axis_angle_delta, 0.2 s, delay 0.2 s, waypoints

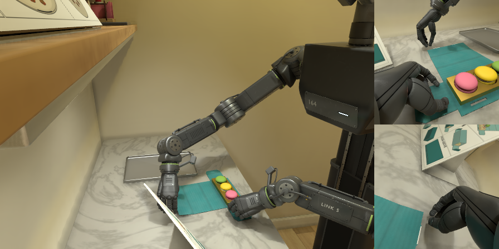R 601 -83 849, -1 0 -100, 36 93 0, 1, tips 13 33 104, 18 47 105, 4 47 105, -11 48 103, -23 49 92. L 394 -36 831, -3 -58 -81, -100 7 -2, 15, tips 16 -22 103, 14 -62 104, 5 -37 61, -8 -34 54, -18 -33 49. Base. Camera 769 563 1408, -30 -88 -37, -94 33 -2

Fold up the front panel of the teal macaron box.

right position: 0.2 -0.1 -0.2; rotation: -0.34 -0.20 -0.92 0.3; gripper: 0.2; thumb: 0.0 -0.1 0.0; index: 0.0 0.0 0.0; middle: 0.0 0.0 0.0; ring: 0.0 0.0 0.0; little: 0.0 0.0 0.0
left position: -0.3 0.0 -1.0; rotation: 0.57 0.71 -0.41 1.3; gripper: 2.2; thumb: -0.3 0.5 0.1; index: -0.2 -0.1 0.1; middle: 0.0 0.0 -0.1; little: 0.0 0.0 0.0
base: 0.0 0.0 0.0
